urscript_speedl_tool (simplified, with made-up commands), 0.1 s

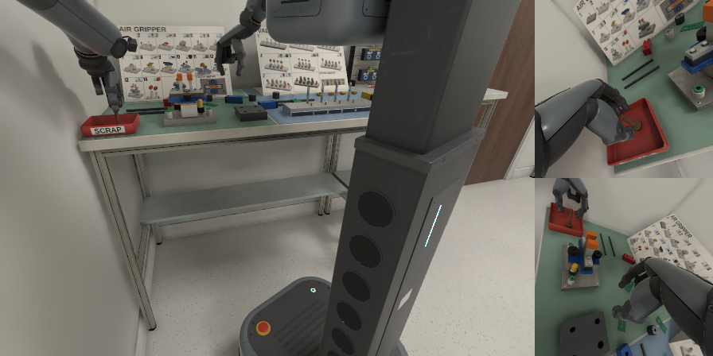R -113 114 914, -1 100 0, -91 0 41, 22, tips 17 20 124, 26 73 125, 6 44 75, -13 40 67. L -416 183 751, -1 100 1, 42 1 -91, 32, tips 17 -23 124, 26 -71 125, 6 -72 125, -13 -40 67. Base. Camera 1104, 0 48 88, 100 -1 0

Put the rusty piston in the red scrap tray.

right: speedl(in_tool([-0.014, -0.095, -0.102, 0.00, 0.00, 0.48]), a=5)
right: rq_move(193)
right: set_thumb([0.000, 0.000, 0.000])
right: set_index([0.000, 0.000, 0.000])
right: set_middle([0.000, 0.000, 0.000])
right: set_ring([0.000, 0.000, 0.000])
left: speedl(in_tool([0.006, -0.004, -0.121, 0.00, 0.01, 0.09]), a=5)
left: rq_move(151)
left: set_thumb([0.000, 0.010, 0.000])
left: set_index([0.000, -0.010, 0.000])
left: set_middle([0.000, 0.000, 0.000])
left: set_ring([0.000, 0.000, 0.000])
set_base([0.000, 0.000, 0.00])
